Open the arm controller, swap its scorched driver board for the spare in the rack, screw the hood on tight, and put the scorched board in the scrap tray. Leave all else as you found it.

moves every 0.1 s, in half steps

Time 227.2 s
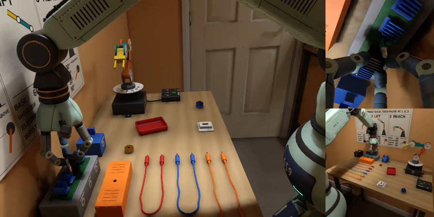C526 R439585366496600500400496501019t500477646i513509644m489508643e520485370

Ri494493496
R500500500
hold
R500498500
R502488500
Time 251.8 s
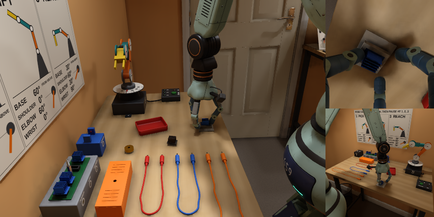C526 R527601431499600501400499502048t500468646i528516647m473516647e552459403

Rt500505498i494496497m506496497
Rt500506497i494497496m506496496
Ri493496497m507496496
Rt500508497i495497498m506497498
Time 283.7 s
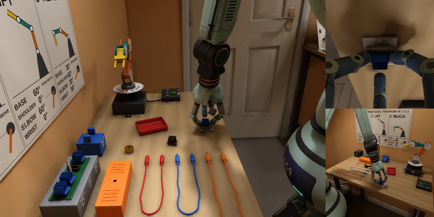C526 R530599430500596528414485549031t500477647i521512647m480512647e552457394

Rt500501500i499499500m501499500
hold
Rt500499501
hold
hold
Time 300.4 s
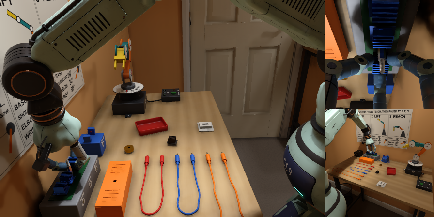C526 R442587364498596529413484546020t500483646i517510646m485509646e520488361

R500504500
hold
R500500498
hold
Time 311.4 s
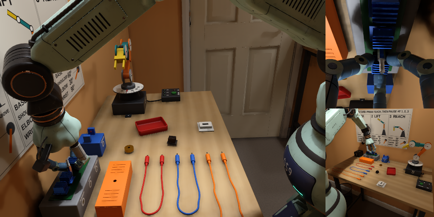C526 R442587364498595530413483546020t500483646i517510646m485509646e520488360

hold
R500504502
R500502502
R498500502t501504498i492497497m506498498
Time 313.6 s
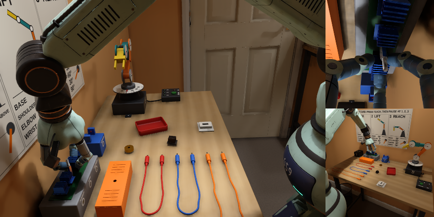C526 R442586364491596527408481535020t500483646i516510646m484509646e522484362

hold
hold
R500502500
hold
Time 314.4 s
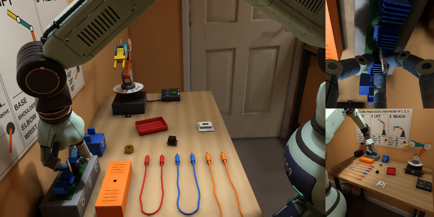C526 R442587364490596527408481534020t500483646i516510646m485509647e522484362

hold
R500504500
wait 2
R500500500
hold
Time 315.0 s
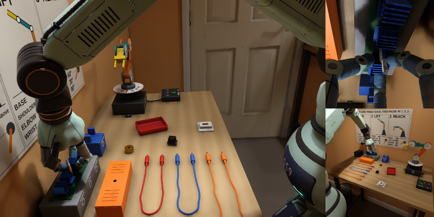C526 R442587364491596527408481534020t500483646i516510646m485509646e522484362

hold
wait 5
R498500498
hold
R498502498
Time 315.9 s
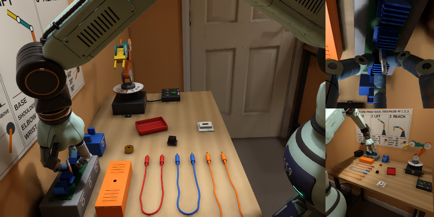C526 R442587364491596527408482534020t500483646i516510647m485509646e522484361

hold
R500502498t500502499i492497496m507498497
R500504498t500503499i491496496
hold
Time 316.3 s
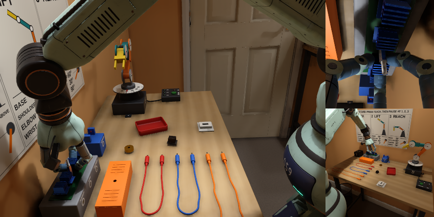C526 R442587363490596527408481534020t500483646i516510646m485509646e522484361

R500500500i492496496
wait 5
Rt500502499i493497497m506498498
hold
hold
R500502502
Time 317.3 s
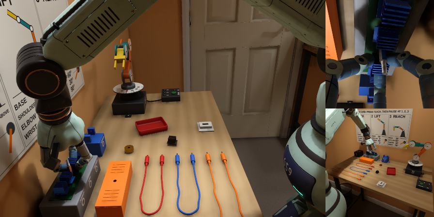C526 R442587364491596527408481534020t500483646i516510646m484509646e522484361

hold
hold
R500504502t500503499i492496496m508498497
hold
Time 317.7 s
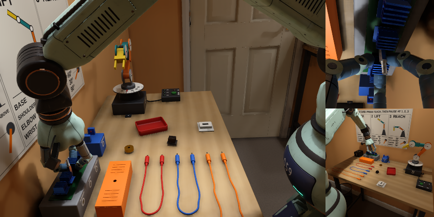C526 R442587364490596527408481534020t500483646i516510646m485509646e522484361

R500504502
hold
R502506502
hold
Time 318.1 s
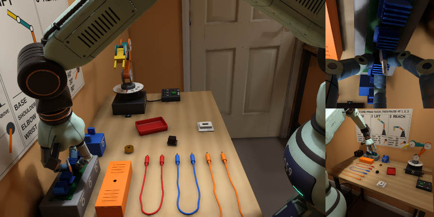C526 R442587364490596527408481534019t500483646i516510646m485509646e522484362

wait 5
R500504502
R498502502
hold
R500502500
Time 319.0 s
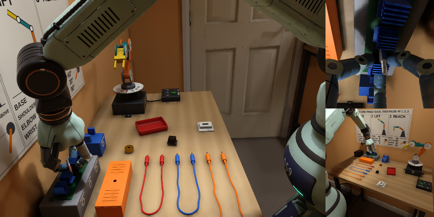C526 R442587364490596527408481534019t500483646i516510646m485509646e522484362

hold
hold
R502502500
hold
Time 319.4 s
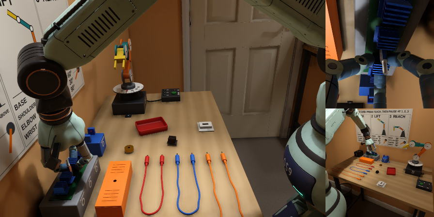C526 R442587364490596527408481534019t500483646i516510646m485509646e522484362

hold
Ri492497497m507498498
R502504500
hold
R500506502
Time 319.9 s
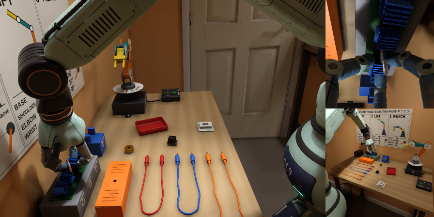C526 R442587364490596527408481534020t500484646i516510646m485510646e522484361

hold
R500506502
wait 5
R500504502
R500502502
R500500502
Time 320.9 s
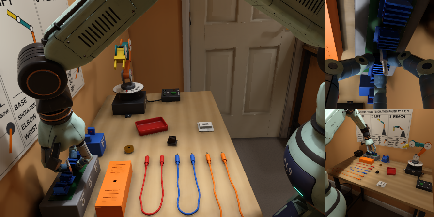C526 R442587364490596527408481534019t500484646i516510646m485510646e522484362

hold
hold
hold
R500498500
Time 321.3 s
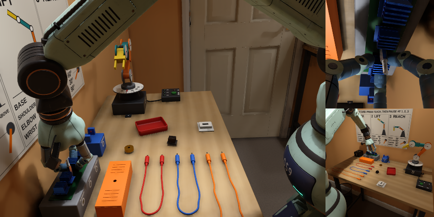C526 R442587364490596527408481534020t500483646i516510646m485510646e522484362

hold
R500498500
Rm507497497
hold
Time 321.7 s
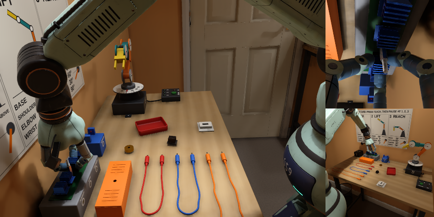C526 R442587364491596527408482534020t500483646i516510646m485509647e522484362

Ri491497496
hold
hold
hold
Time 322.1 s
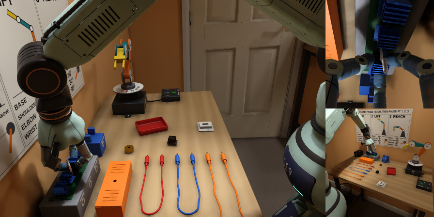C526 R442587364491596527408481534020t500483646i516510646m484509647e522484362

R500500502i492497497
R500500500
hold
hold
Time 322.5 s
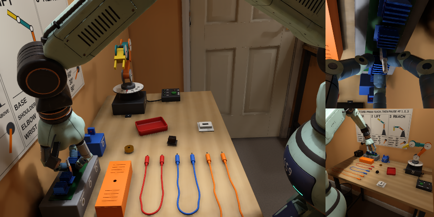C526 R442587364490596527408481534020t500483646i516510646m484509647e522484362

hold
Rm508498497
hold
R500502498
hold
R500504500
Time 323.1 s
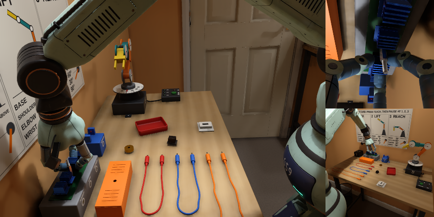C526 R442587364490596527408481534020t500483646i516510646m485509647e522484362

Rm508498496
R500504500
R500506500
hold
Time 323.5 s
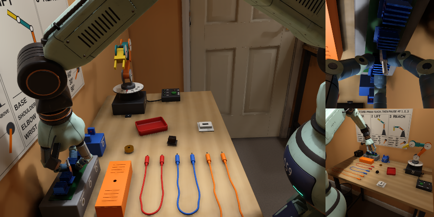C526 R442587364490596527408481534019t500484646i516510646m485510646e522484361

R500506502
hold
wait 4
R500502502
hold
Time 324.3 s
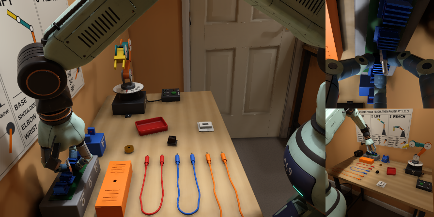C526 R442587364490596527408481534019t500484646i517510646m485510646e522484361

R500500500
hold
R500498500498500502500
R500498502494500501500
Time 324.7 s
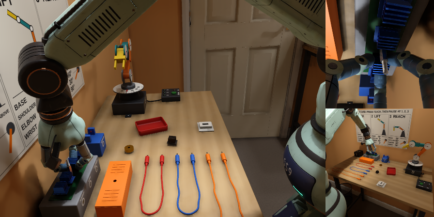C526 R442587364490596526408481534019t500483646i517510646m485510646e522484362

R500498502492500500500
R500498502494500501500i491498497m507498498
R500500502494500501500i491498496
R500500502494500501500
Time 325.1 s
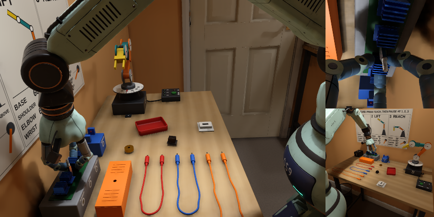C526 R442587364490597521408483535020t500483646i516510646m485509646e523483363

R500500502492500498500i491497496
R500500502492500498500
hold
hold
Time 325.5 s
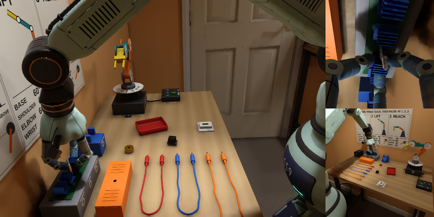C526 R442587364490598517408485535019t500484646i515510646m484509646e523482365

Rm508498497
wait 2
R500500500500496500500
R500500498500492498500
R500500498500492498500i492496496
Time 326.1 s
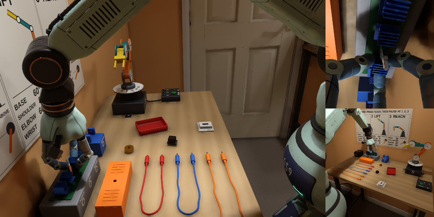C526 R442587364491598517407486533019t500484646i515511646m484509646e523482365

R500500500500494498500
Rt500501500i494497498m506499498
R500500500498498500500i495497498
Ri494497498
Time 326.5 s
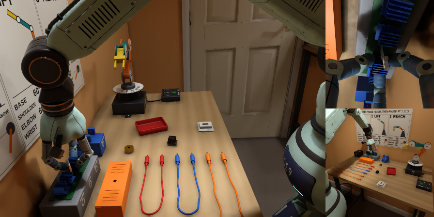C526 R442587364491598516406486530020t500483646i516510646m484509646e523482365

R500500500500500500500t500501499i494497497
hold
hold
R500500498
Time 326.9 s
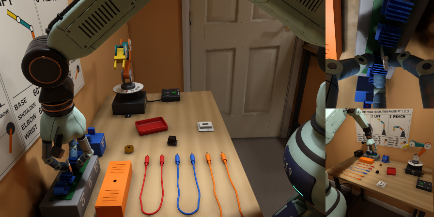C526 R442586364491598516405486530020t500483646i516510646m484509646e523482365

hold
hold
R500500498
hold
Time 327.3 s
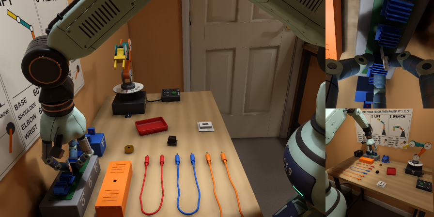C526 R442586364491598516405486530020t500483646i516510646m484509646e523482365

hold
R500500498t500502499m507499497
hold
Rt500503499i493497497m508498497
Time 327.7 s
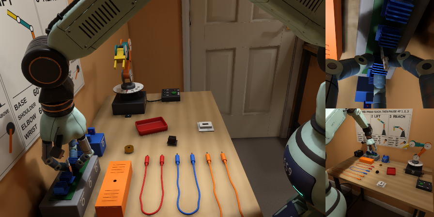C526 R442586364491598516405486530020t500483646i516510646m484509646e523482365

Ri493496497
hold
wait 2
R502500498500500498500
hold
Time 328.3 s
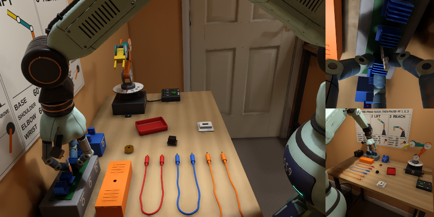C526 R442586364491598516405486530019t500483646i516510646m484509646e523482365

R500500500498500498500
hold
Rm509499497
Rt500501499i495497497m506499498
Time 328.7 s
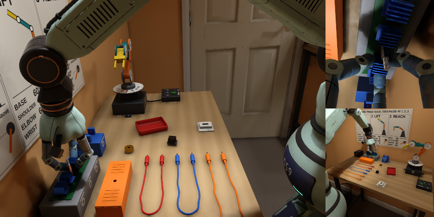C526 R442586364492598516405488530019t500484646i516510646m484509646e522483365

hold
Ri495497498
Ri494497498m507499498
Rt500501500i495497498m506499498
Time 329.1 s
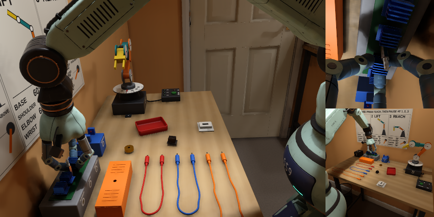C526 R442586364492598516405488530020t500483646i516510646m484509646e522483365

hold
hold
hold
R500498500
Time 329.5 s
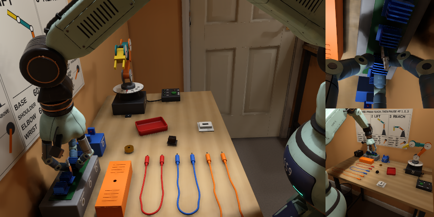C526 R442586364492598516405488530020t500483646i516510646m484509646e523483365

R500496500
R498496500
hold
Ri494497497
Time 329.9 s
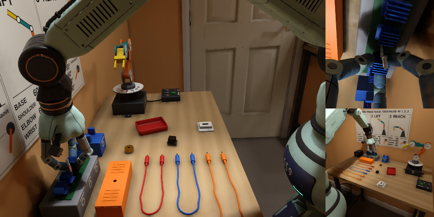C526 R442586364492598516405488530020t500483646i516510646m485509646e523483365

hold
Rm507499497
Rt500502499
hold
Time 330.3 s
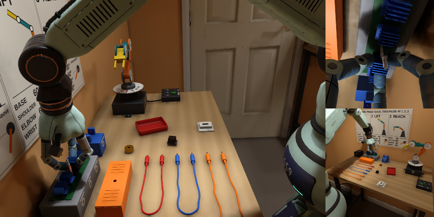C526 R442586364492598516405488530019t500483646i516510646m485509646e523483365

Ri493497497
hold
hold
R500500502500500498500
R500502502501500496500
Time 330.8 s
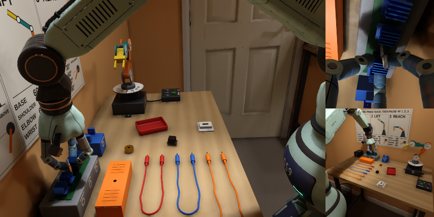C526 R442586364493599516405489530019t500483646i516510646m485509646e522483365

R500502500499500496500
hold
R500500500498500498500
R500502502499502496500
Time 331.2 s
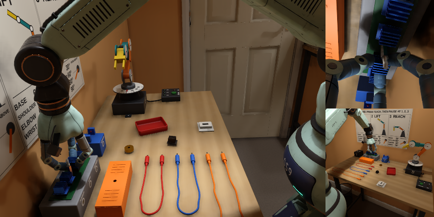C526 R442586364496599515405491530019t500483646i516510646m485509646e522484365

hold
R498500500
Rm507498498
Ri492497497
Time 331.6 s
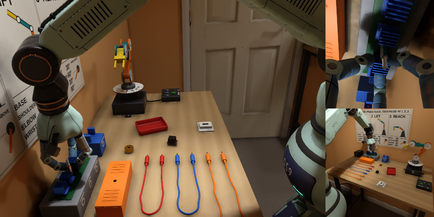C526 R442586364497599515405492531019t500483646i516509646m485509646e521485365

hold
hold
Rt500501500i494498498m506499498
Ri494498497
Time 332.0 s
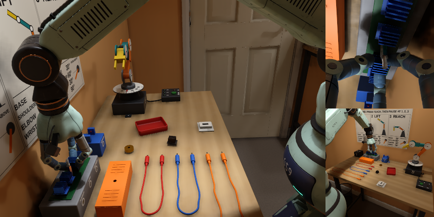C526 R442586364497599515405492531019t500483646i516509646m485509646e521485365

R500500498
hold
R500502498
hold
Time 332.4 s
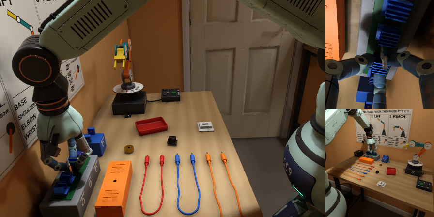C526 R442586364497599515405492531019t500483646i516510646m485509646e521485365

R500500498i494498498
hold
hold
hold
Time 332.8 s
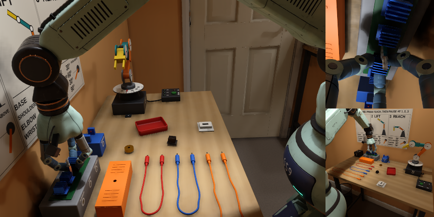C526 R442586364497599515405492531019t500483646i516510646m485509646e521485365

R500502500
Rm507499497
hold
R500504500
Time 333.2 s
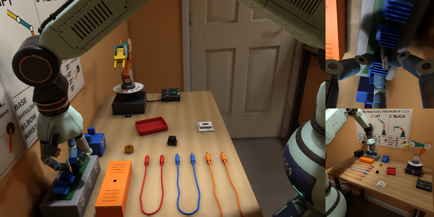C526 R442586364497599515405492531019t500483646i516510646m485509646e521485365

Rm506499498
hold
R502504500t500502499i493497497
Ri492497496m507498497
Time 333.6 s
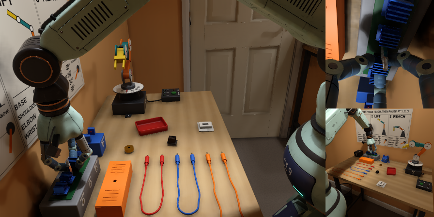C526 R442587364497599515405492531019t500484646i516510646m485509646e521485365

Rt500502499
hold
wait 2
R500500500
R500498500
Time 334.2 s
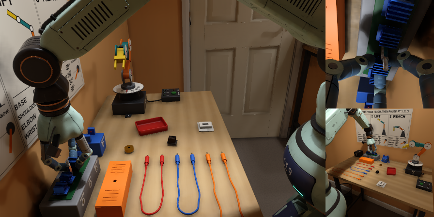C526 R442587364497599515405492531019t500484646i516510646m485510646e521485365

R500496500496498499500
R500496500494498501500t500499500i494498498m505499499
R500496500494500501500
R500498500494500501500i495498498m506499498
